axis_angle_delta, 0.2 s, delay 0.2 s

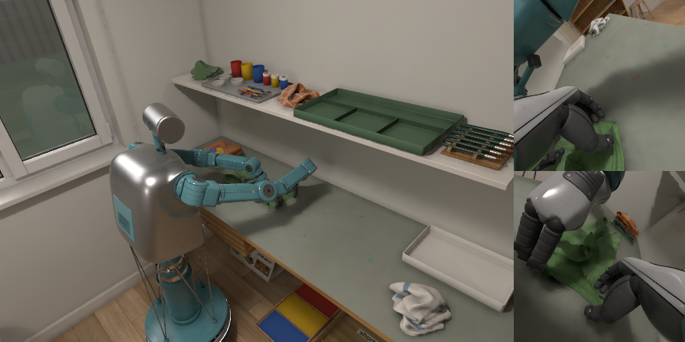R 627 -218 817, 0 1 -100, 4 100 1, 35, tips 15 21 124, 21 71 125, 4 72 125. L 500 -210 816, 0 1 -100, -31 95 1, 34, tips 14 -22 124, 21 -71 125, 4 -72 125. Base. Camera -426 -1248 1875, 54 66 -52, 74 -67 -9

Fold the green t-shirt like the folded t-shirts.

right position: 0.0 0.0 -0.5; rotation: -0.84 0.53 -0.12 0.5; gripper: 2.8; thumb: 0.0 0.6 -0.1; index: 0.0 -0.3 0.0; middle: 0.0 -0.1 0.0
left position: -0.1 0.0 -0.5; rotation: -0.92 0.34 -0.22 0.2; gripper: 0.0; thumb: 0.3 -2.5 -0.7; index: -0.1 1.6 -0.4; middle: 0.0 0.9 -0.3
base: 0.0 0.0 0.0
